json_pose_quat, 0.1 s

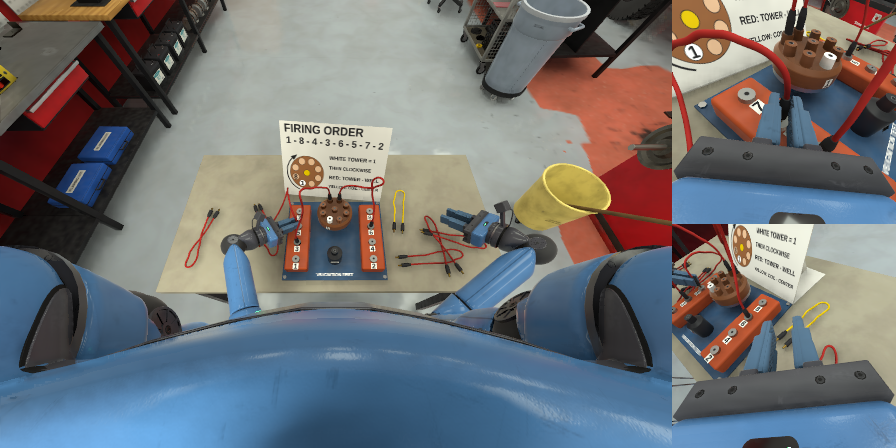R 432 -349 221, 66 61 -44, 68 -73 0, 23. L 475 152 92, 54 -77 -33, -82 -57 0, 14. Base. Head 0 63. Camera 93 -1 832, 45 0 -89, 0 -100 0
{"right": {"position": [0.432, -0.349, 0.221], "rotation": [0.193, -0.791, -0.311, -0.490], "gripper": 0.023}, "left": {"position": [0.475, 0.152, 0.092], "rotation": [0.268, 0.724, -0.377, 0.512], "gripper": 0.014}, "base": [0.000, 0.000, 0.000], "head": [0.000, 1.099]}

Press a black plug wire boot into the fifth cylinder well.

{"right": {"position": [0.432, -0.348, 0.221]}, "left": {"position": [0.473, 0.149, 0.090], "rotation": [0.265, 0.725, -0.378, 0.511], "gripper": 0.000}}
